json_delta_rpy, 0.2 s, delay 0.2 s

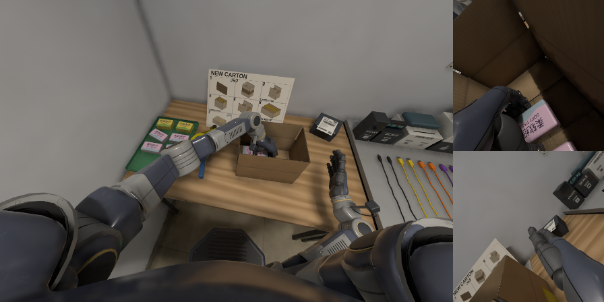R 409 -326 933, 73 68 0, 68 -73 0, 29, tips 55 104 75, 26 143 96, 5 153 102, -18 145 97, -40 123 85. L 508 -151 795, -2 10 -99, 10 99 10, 62, tips 15 -8 125, 21 -85 126, 4 -86 125, -13 -86 121, -27 -88 109. Base. Head 3 56. Camera 104 3 1436, 56 3 -83, 6 -100 0

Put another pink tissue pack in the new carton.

{"right": {"grip": 0.30}, "left": {"position": {"x": 0.0, "y": 0.3, "z": 37.6}, "grip": 0.64}}
